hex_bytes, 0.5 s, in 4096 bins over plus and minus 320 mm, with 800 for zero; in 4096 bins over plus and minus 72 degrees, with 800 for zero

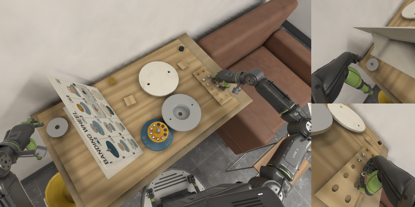R 413 879 512, 0 100 1, -73 0 68, 11, tips 18 29 106, 18 66 107, 7 43 74, -10 40 66, -21 39 59. L -361 684 148, 1 100 0, 22 0 -98, 96, tips 15 12 123, 21 -106 124, 4 -106 125, -13 -107 122, -28 -104 102. Base. Camera 904, 7 91 41, 100 -8 0

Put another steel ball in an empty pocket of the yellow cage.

8027FE808800800800F6B8028217FE8007E0800800800800800800800800800800800800800800800800000800800800800800800800800800800800800800800800800800800
